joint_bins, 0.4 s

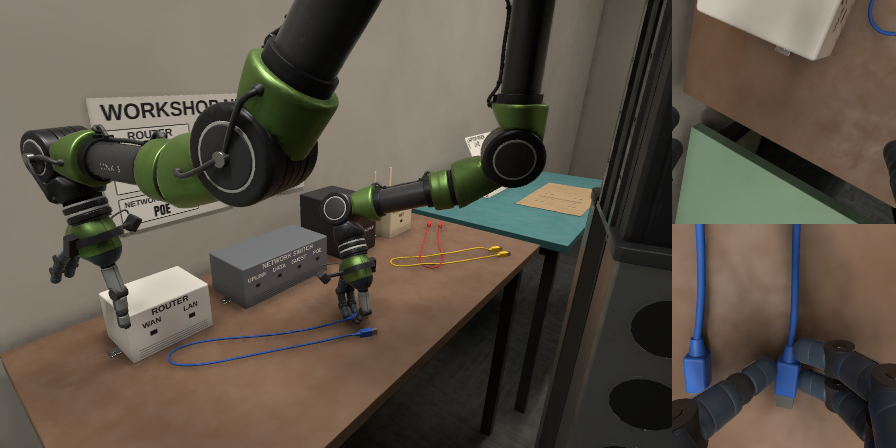R joints -10 -9 82 25 -100 45, 328 -140 19, 4 -6 -100, 80 -59 7, 10, tips 0 -13 144, 12 14 146, -12 15 146. L joints 0 27 64 0 -111 0, 640 222 175, 34 0 -94, -94 0 -34, 126, tips 0 75 145, 12 -74 147, -12 -74 147. Torso joints 816. Base. Camera 27 560 514, 42 -84 -35, -90 -44 0

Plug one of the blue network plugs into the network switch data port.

135 133 120 133 121 120 15 128 127 128 128 128 128 128 128 128 128 128 128 128 128 128 255 128 128 128 128 128 128 128 128 128 128 128 128 128
